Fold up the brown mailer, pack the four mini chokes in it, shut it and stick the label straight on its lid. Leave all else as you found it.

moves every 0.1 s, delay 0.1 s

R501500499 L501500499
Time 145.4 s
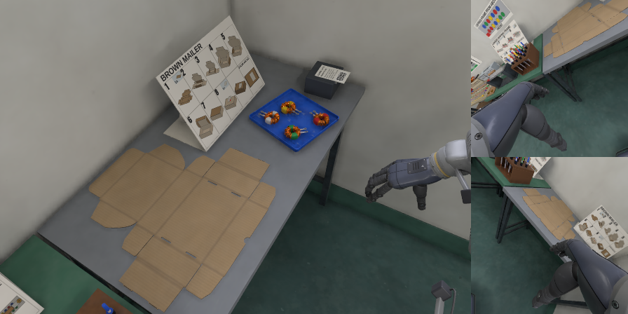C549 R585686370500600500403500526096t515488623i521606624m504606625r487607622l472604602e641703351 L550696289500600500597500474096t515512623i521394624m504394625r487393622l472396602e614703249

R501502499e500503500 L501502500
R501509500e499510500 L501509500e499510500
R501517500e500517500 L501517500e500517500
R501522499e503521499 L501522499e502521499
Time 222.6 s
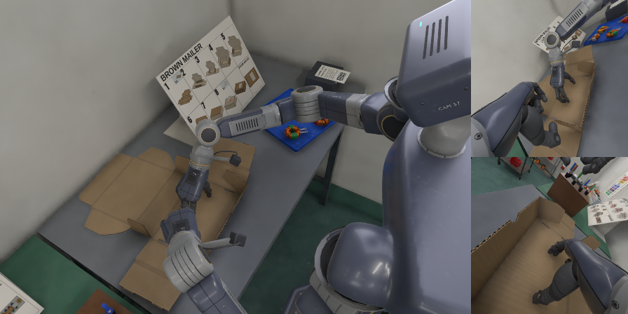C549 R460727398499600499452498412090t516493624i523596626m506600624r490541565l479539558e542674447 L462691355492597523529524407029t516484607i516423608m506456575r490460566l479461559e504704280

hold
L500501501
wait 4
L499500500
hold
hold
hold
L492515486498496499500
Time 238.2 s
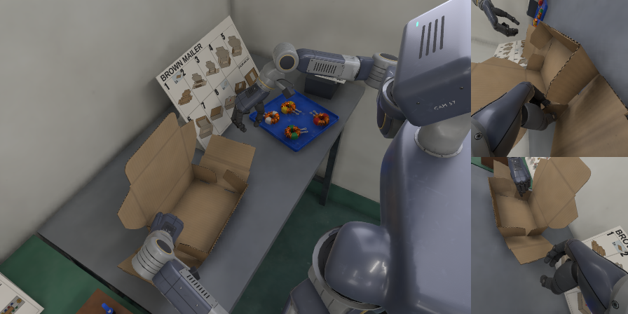C549 R502697454500600499403500476026t515526624i524567625m506567625r490540566l479539560e601664466 L438720370454585524457502410000t517460624i518448625m506455563r490457556l478458551e496701283

R502501502
R500500499501500500500
hold
hold
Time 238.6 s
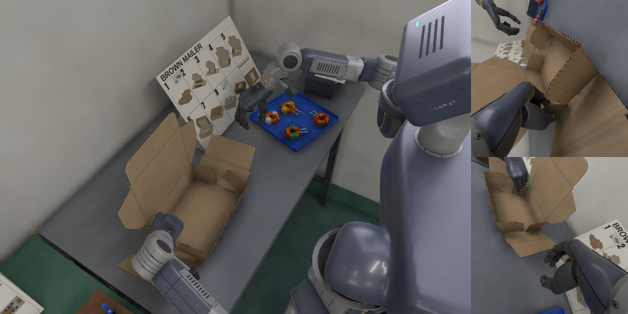C549 R503698455500600500403500477026t515526624i524567625m506567625r490540566l479539560e602665466 L438720370454585524457502410000t517460624i518448625m506455563r490457556l478458551e496701283

hold
hold
R501499499
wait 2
R500499499
hold
R501502499
R501514499e502505498
R501527499e503511495
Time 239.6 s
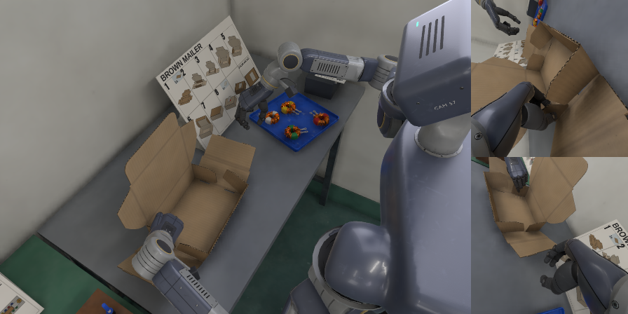C549 R503698455500600500403500476026t515526624i524567625m506567625r490540566l479539560e603665466 L438720370454585524457502410000t517460624i518448625m506455563r490457556l478458551e496701283

R501533499e503516493
R500531498
R495515491500499503500
R490497483499497506500
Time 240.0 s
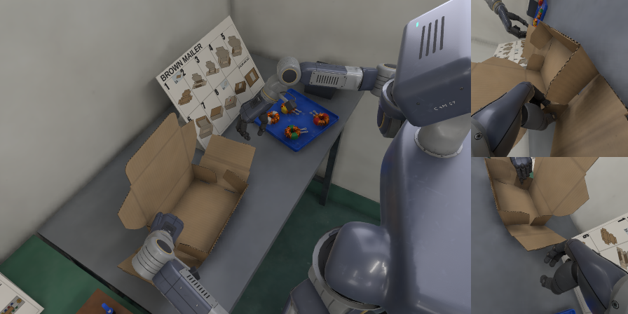C549 R502712454499600500403499476026t515526624i524567625m506567625r490540566l479539560e604672463 L438721370454585524457502410000t517460624i518448625m506455563r490457556l478458551e496701283

R488485479498495507500
R487481479498494508500
R486482479498493509500
R484484477497491509500i500501501e491505500
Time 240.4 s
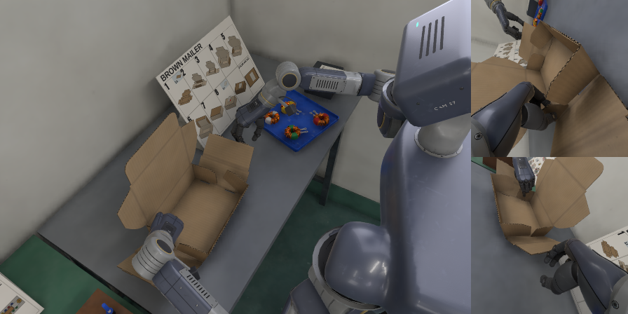C549 R497706446488599496406488469025t515526624i524566625m506567625r490540566l479539560e601675462 L438720370454585524457502410000t517460624i518448625m506455563r490457556l478458551e496701283

R483487477496489510500e489506499
R483490477496488510500
R484493477496487509500i500501500
R486495477496487508500
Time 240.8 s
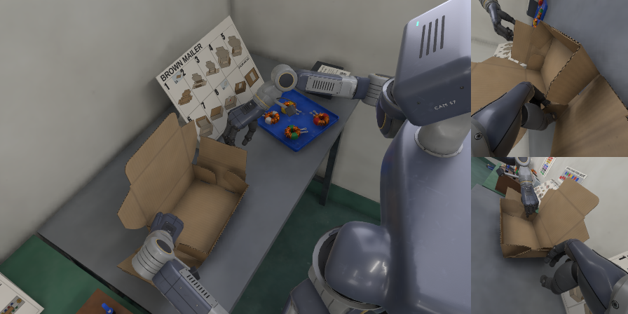C549 R489700435476596487415472455026t515526624i524567626m506567625r490540566l479539560e596679461 L438720370454585524457502410000t517460624i518448625m506455563r490457556l478458551e496701283

R489498476496487507500
R491500477496487506500
R491504481496486506500
R490508486496485505500
